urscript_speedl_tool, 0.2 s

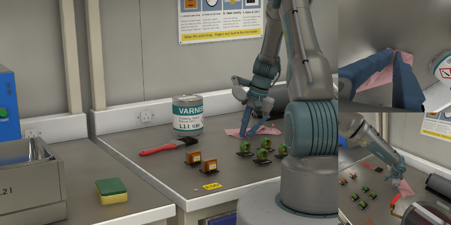R 245 477 1600, -27 96 11, -89 -29 35, 7. Camera 490, -1 24 97, 100 4 0

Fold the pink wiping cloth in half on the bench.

speedl(in_tool([-0.001, 0.001, -0.008, 0.00, -0.01, -0.01]), a=5)
rq_move(255)
